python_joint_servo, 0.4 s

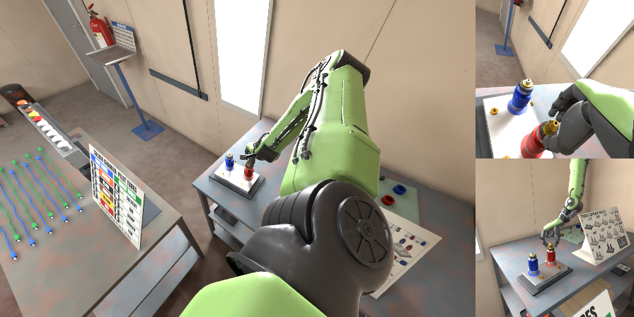R joints -64 105 105 -39 147, 376 -505 988, 9 6 -99, 70 -71 2, 32, tips 15 23 124, 24 70 126, 6 70 125, -10 40 64. Torso joints 881. Base. Head -52 50. Camera 97 -61 1632, 39 -51 -77, -79 -61 0
arm.servo_j([-1.121, 1.839, 1.841, -0.678, 2.572])
arm.gripper.move(0.032)
arm.move_thumb(0.015, 0.023, 0.124)
arm.move_index(0.024, 0.070, 0.126)
arm.move_middle(0.006, 0.070, 0.125)
arm.move_ring(-0.010, 0.040, 0.064)
torso.move(0.881)
base.move(0.000, 0.000, 0.000)
head.move(-0.909, 0.873)

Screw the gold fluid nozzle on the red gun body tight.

arm.servo_j([-1.113, 1.844, 1.820, -0.617, 2.402])
arm.gripper.move(0.033)
arm.move_index(0.023, 0.070, 0.126)
arm.move_ring(-0.010, 0.040, 0.066)
torso.move(0.883)
